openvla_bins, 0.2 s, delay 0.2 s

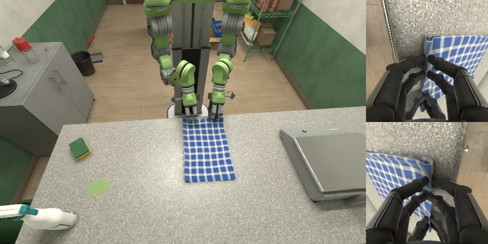R 48 -13 879, 15 89 43, -5 -43 90, 0, tips 18 -3 146, 18 13 147, -18 5 147, -18 -6 148. L 166 -21 885, -7 91 41, 10 42 -90, 0, tips 18 7 147, 18 -9 147, -18 -9 148, -18 7 147. Camera 741, 0 -58 -81

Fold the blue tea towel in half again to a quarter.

128 128 128 128 128 128 0 128 128 128 128 128 128 128 128 128 128 128 128 128 128 128 128 128 128 0 128 128 128 128 128 128 128 128 128 128 128 128
